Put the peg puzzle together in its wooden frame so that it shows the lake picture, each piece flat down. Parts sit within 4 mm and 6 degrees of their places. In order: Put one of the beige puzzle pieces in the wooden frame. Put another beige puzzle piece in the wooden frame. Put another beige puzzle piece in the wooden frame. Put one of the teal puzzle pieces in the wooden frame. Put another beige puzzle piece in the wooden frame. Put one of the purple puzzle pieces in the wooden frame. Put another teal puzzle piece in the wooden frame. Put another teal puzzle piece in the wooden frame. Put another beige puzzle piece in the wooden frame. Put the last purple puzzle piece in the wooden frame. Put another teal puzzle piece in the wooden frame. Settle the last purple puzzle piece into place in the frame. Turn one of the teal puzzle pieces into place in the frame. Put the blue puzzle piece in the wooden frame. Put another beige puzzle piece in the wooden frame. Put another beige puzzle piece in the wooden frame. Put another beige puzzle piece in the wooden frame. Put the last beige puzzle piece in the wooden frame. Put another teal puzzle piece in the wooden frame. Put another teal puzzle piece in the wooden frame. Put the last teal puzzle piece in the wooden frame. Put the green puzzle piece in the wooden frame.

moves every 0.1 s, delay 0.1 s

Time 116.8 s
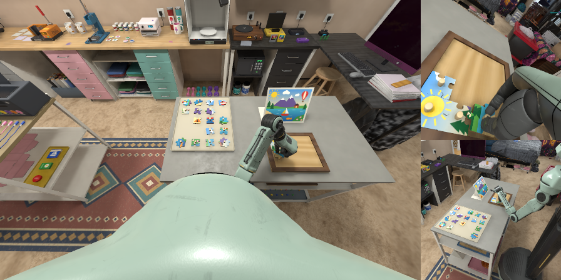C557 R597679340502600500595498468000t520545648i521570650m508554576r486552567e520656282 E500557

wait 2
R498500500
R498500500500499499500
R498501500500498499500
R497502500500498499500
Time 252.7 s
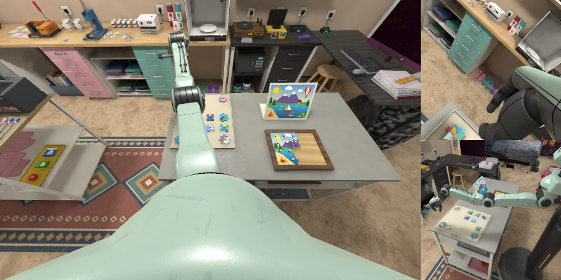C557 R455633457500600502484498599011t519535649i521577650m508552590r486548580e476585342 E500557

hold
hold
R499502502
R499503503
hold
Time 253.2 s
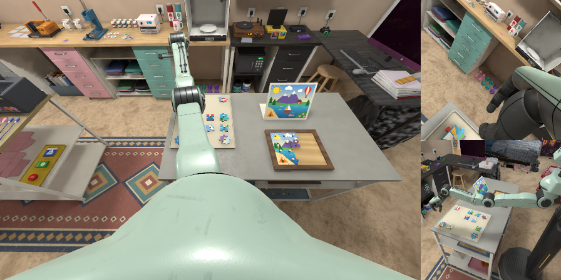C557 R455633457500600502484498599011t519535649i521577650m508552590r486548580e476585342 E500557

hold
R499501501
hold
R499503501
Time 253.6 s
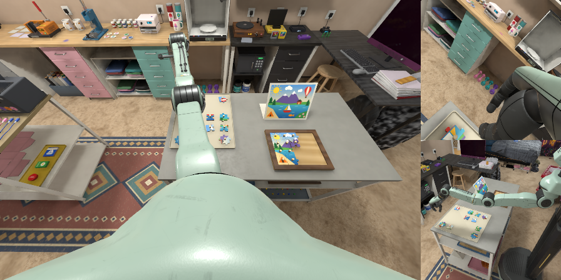C557 R455633457500600502484498599011t519535649i521577650m508552590r486548580e476585342 E500557

R499508501e507508501
R499515501e506515501
R499521501e506520501
R499524502e506521501
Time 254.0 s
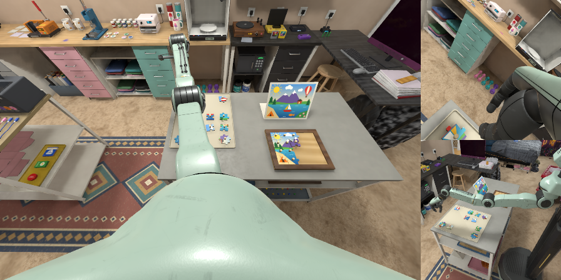C557 R455635457500600502484498599011t519535649i521577650m508552590r486548580e477586342 E500557

R498522502e506521501
R498521501e506523501
R499521501e506523500
R499519501e506521501
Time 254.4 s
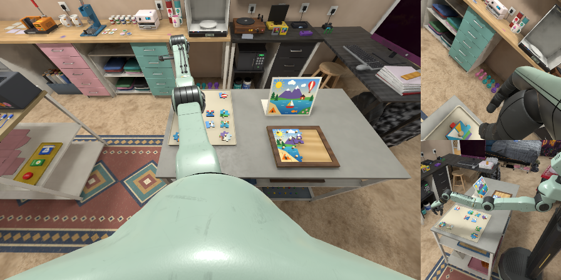C557 R455636457500600502484498599011t519535649i521577650m508552590r486548580e477586342 E500557

R499519501e506521501
R499519501e506521501
R499519501e506520501
R499518501e506519501
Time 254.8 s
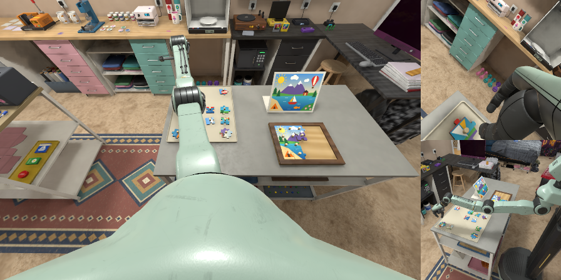C557 R456636457500600502484498599011t519535649i521577650m508552590r486548580e477587342 E500557

R499517501e506518501
R499517501e506518501
R499516501e506518501
R498517501e506518501
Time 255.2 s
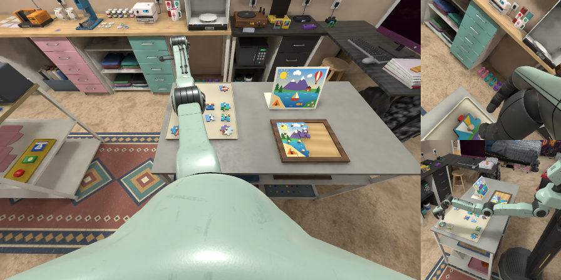C557 R456636457500600502484498599011t519535649i521577650m508552590r486548580e477587342 E500557

R498517501e506518501
R499516501e506518501
R499516501e506518501
R499514501e506517501
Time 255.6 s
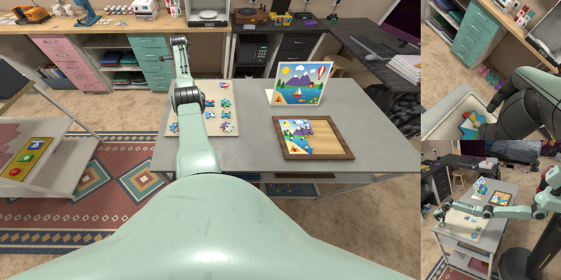C557 R456636457500600502484498599011t519535649i521577650m508552590r486548580e477587342 E500557

R499509501e506514501
hold
hold
hold
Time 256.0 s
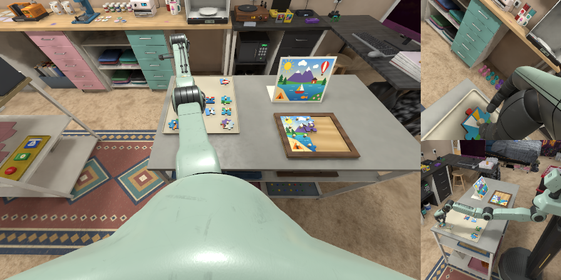C557 R456634457500600502484498599011t519535649i521577650m508552590r486548580e477585342 E500557

hold
hold
R498504500
R498506499499501500500
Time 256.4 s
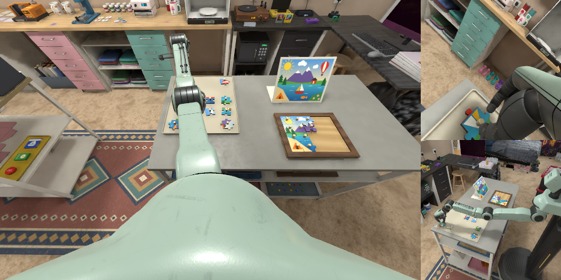C557 R456635457500600502484498599011t519535649i521577650m508552590r486548580e477586342 E500557

R498508500
R498509501
R499508501
R499508501
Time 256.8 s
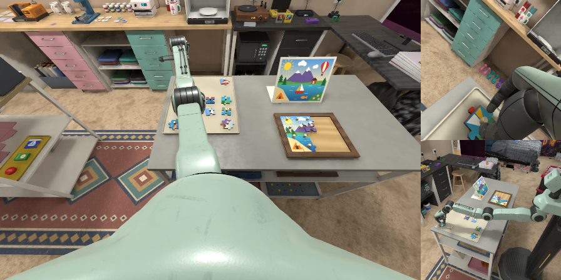C557 R455637457500600501485499599011t519535649i521577650m508552590r486548580e477586342 E500557

R499507501
R499505501
R499503501
hold
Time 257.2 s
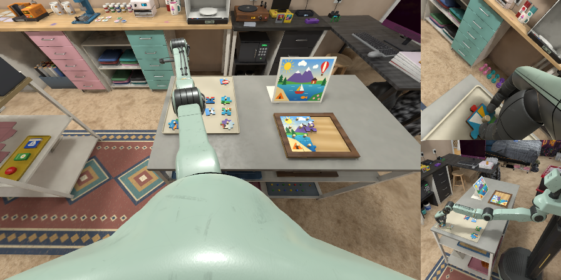C557 R455639457500600501485499599011t519535649i521577650m508552590r486548580e477587342 E500557

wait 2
Rt500503500i500496500
R499502501t500505500i501494500
Ri501494500
Rt500504500i501494500
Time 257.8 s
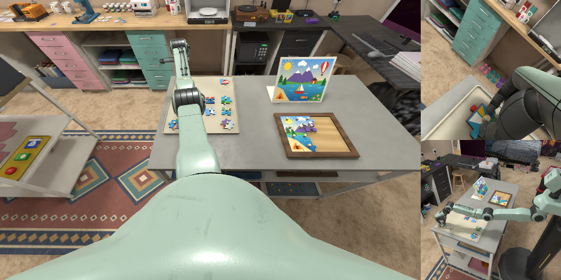C557 R456639457500600501485499599005t519538649i521573650m508552590r486548580e477587342 E500557

Rt500504500i500494500
Rt500504500i501494500
Rt500501500i500498500
Rt500505498i501494497m500500499r500500499
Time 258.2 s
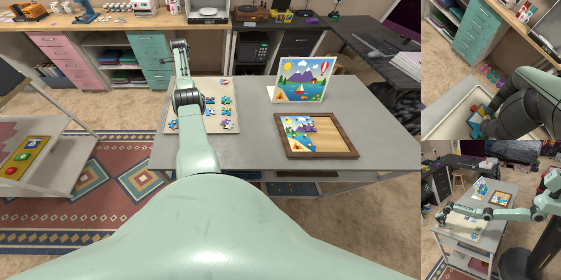C557 R456639457500600501485499599000t519541649i522568651m508552590r486548580e477587342 E500557

R499501501t501510497i502489496m500499496r500500496
R499500501t501513496i502487495
R499498501m500500496r500500496
R499497501t502513496m500500496r500500497
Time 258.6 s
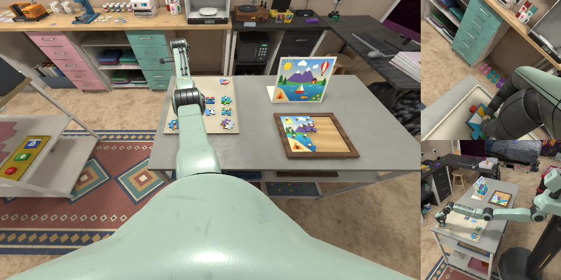C557 R456639456500600501485499599000t519542648i522567650m508551586r486548576e477587342 E500557

Rm500500496r500500497
Rm500500496r500501497
Rm500500496r500501497
hold
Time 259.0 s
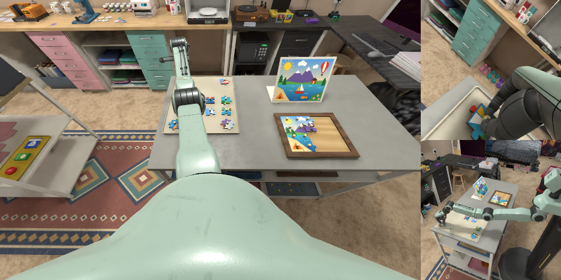C557 R456638456500600501485499599000t519542648i522567650m508552581r486549572e477587342 E500557

R499501501m500500496r500501497
R499498501
R499493501e506495501
R499487501m500502499r500501498e506487501
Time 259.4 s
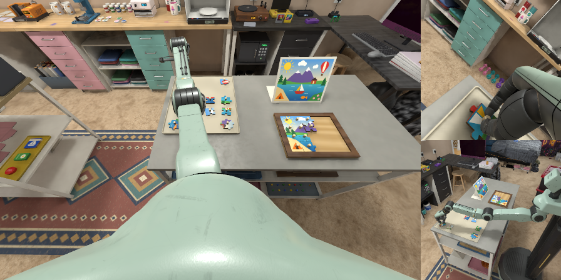C557 R456637456500600501485499599000t519542648i522567650m508552577r486550569e477586342 E500557

R499481501e506482501
R499478501e506481501
R499476501e505480501
R499477501e506480501
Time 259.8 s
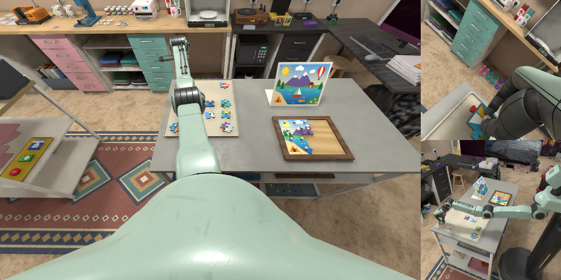C557 R456636457500600501485499599000t519542648i522567650m508554576r486551567e477585342 E500557

R498479501e506481501
R498482501e506483501
R499484501e506485500
R499483501e506483500
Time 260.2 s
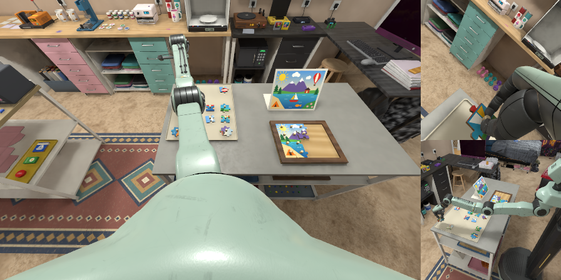C557 R455635457500600501485499599000t519542648i522567650m508554576r486551567e477585342 E500557

R499480501e506481501
R499479501e506481501
R499480501e506482501
R499482501e506483501
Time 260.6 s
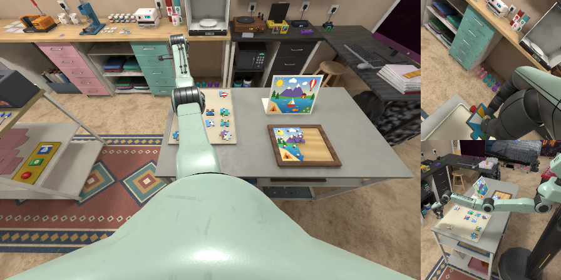C557 R455635457500600501485499599000t519542648i522567650m508554576r486551567e476585342 E500557

R499482501e506482501
R499481501e506481501
R499480501e506481501
R498481501e506482501
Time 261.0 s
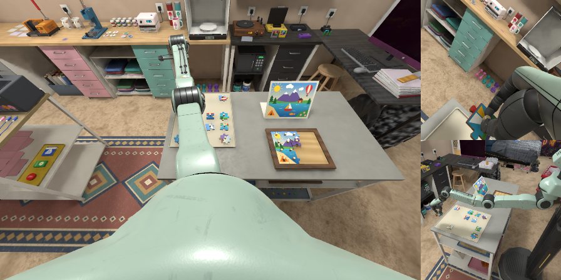C557 R455636456500600501485499599000t519542648i522567650m508554576r486551567e476585342 E500557

R498485501e506484500
R499490501e507487500
R499496501
hold
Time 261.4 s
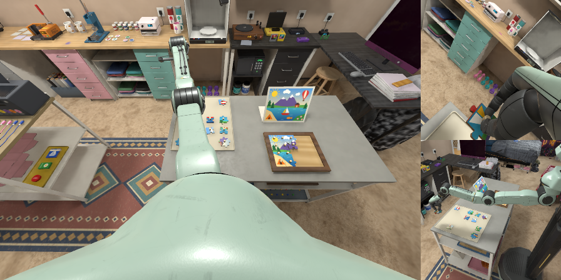C557 R455638456500600501485499599000t519542648i522567650m508554576r486551567e476587342 E500557

hold
hold
hold
R501502499
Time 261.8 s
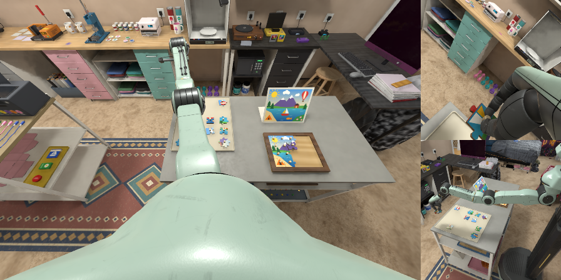C557 R455638456500600501485499599000t519542648i522567650m508554576r486551567e476587342 E500557

R504503496
R506505493
R508507491
R512509486
